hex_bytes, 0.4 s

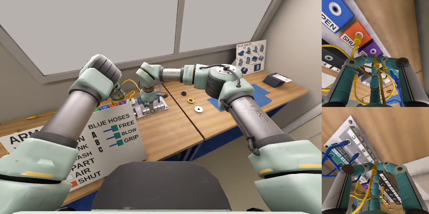R -69 461 455, -6 98 18, -63 11 -77, 7, tips 0 -13 143, 9 6 142, -9 5 142. L -279 492 560, 17 97 14, -33 -8 94, 7, tips 0 13 144, 9 -5 144, -9 -6 144. Base. Head 0 46. Camera 577, 0 72 69, 100 0 0

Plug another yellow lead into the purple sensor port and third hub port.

8017FF807800800800DE58008008008008008008008008008017EC81E80081C804D16800800800800800800800800800800800800800800
